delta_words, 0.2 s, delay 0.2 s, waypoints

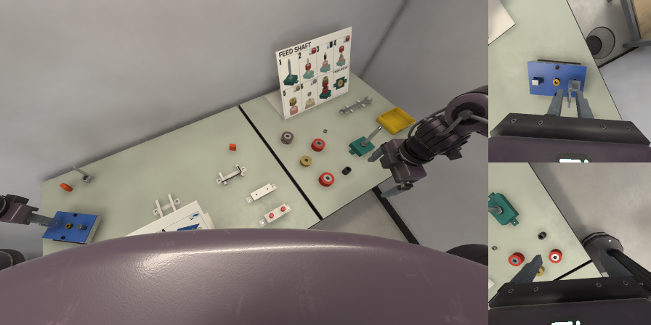R 418 530 245, 0 100 0, 1 0 -100, 110. L -642 610 129, 1 100 0, -99 1 11, 25. Base. Camera 723, 0 88 48, 100 0 0

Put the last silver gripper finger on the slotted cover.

R right 0 tipaway 0 L up 40 away 10 tipaway 0 open 3 B500500500
